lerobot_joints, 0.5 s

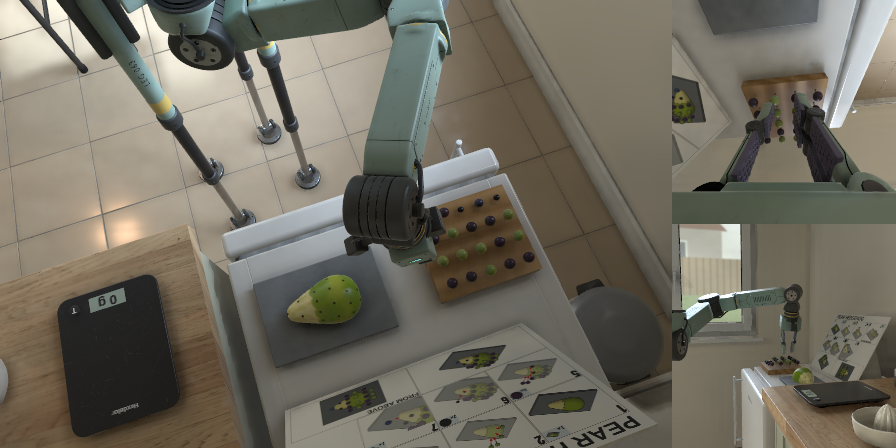R joints -51 108 80 99 86 106 67, 743 66 972, 9 30 -95, -92 40 4, 25. Torso joints 618. Base. Camera 861 -132 1699, -30 14 -94, 59 81 -6
{"j1.pos": -51.5, "j2.pos": 108.2, "j3.pos": 80.4, "j4.pos": 98.7, "j5.pos": 86.1, "j6.pos": 105.8, "j7.pos": 67.0, "grip.pos": 21, "t1.pos": 617.8, "forward.pos": 0.0, "left.pos": 0.0, "turn_left.pos": 0.0}

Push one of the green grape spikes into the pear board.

{"j1.pos": -50.9, "j2.pos": 107.5, "j3.pos": 83.5, "j4.pos": 95.3, "j5.pos": 90.1, "j6.pos": 103.7, "j7.pos": 65.1, "grip.pos": 21, "t1.pos": 617.8, "forward.pos": 0.0, "left.pos": 0.2, "turn_left.pos": 0.0}
